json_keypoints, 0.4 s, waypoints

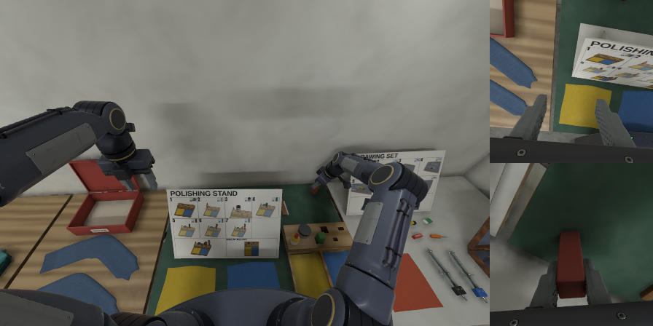R 624 -412 59, 23 18 -96, -64 77 -1, 26. L 410 266 383, 0 0 -100, 0 -100 0, 55. Base. Camera 55 -7 812, 70 -5 -71, -7 -100 0
{"right": {"points": [596.6, -434.3, 173.3, 638.8, -429.6, 58.7, 609.6, -394.6, 58.5]}, "left": {"points": [409.9, 265.5, 502.7, 409.9, 228.0, 382.7, 409.9, 303.4, 382.8]}, "base": [0.0, 0.0, 0.000]}

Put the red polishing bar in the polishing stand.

{"right": {"points": [581.3, -430.0, 216.3, 621.2, -420.7, 101.8, 594.7, -390.9, 102.0]}, "left": {"points": [409.7, 265.9, 502.8, 409.6, 228.1, 382.8, 409.6, 303.6, 382.8]}, "base": [0.0, 0.1, 0.000]}
